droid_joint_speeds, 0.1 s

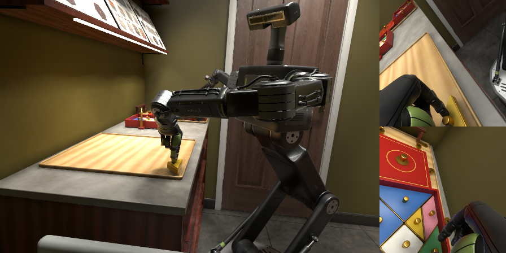R joints 107 131 -69 55 72 -74 -18, -80 -840 1002, 0 0 -100, 42 -91 0, 7, tips 15 31 124, 15 63 126, 6 43 74, -10 41 66, -21 39 60. L joints 86 30 -95 83 124 -71 -76, 449 54 912, 0 -1 -100, 51 86 -1, 3, tips 15 -33 124, 16 -58 126, 7 -44 66, -10 -42 58, -22 -41 53. Torso joints 404. Base. Camera 705 789 1196, -38 -90 -22, -93 38 4

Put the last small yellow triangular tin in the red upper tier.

[0.00, 0.00, 0.00, 0.00, 0.00, 0.00, 0.00, 0.93, 0.000, 0.000, 0.000, 0.000, 0.000, 0.000, 0.000, 0.000, 0.000, 0.000, 0.000, 0.000, 0.000, 0.000, 0.000, 0.11, 0.04, 0.07, 0.08, 0.03, -0.05, 0.18, 1.00, 0.000, 0.000, 0.000, 0.000, 0.000, 0.000, 0.000, 0.000, 0.000, 0.000, 0.000, 0.000, 0.000, 0.000, 0.000, -0.001, 0.000, 0.000, 0.00]
